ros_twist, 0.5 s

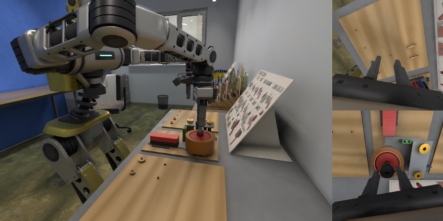R 489 -31 117, -1 0 -100, -24 97 0, 41. L 404 291 121, 0 1 -100, 85 -53 0, 33. Base. Camera 542 -583 323, -29 91 -30, 95 30 -2

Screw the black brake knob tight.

right_twist: {linear: {x: -0.041, y: -0.133, z: 0.040}, angular: {x: 0.00, y: 0.00, z: 0.00}}
right_gripper: {position: 0.041}
left_twist: {linear: {x: 0.000, y: 0.000, z: 0.000}, angular: {x: 0.00, y: 0.00, z: 0.00}}
left_gripper: {position: 0.033}
cmd_vel: {linear: {x: 0.000, y: 0.000}, angular: {z: 0.000}}
